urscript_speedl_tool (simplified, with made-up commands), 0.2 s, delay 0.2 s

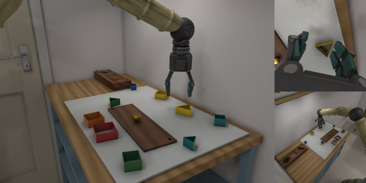R 160 266 779, 0 100 1, 99 0 -17, 69. Base. Camera 358, -1 32 95, 100 2 0

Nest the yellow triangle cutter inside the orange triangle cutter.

speedl(in_tool([-0.006, 0.011, 0.031, 0.00, 0.00, 0.00]), a=5)
rq_move(99)
set_base([0.000, 0.000, 0.00])
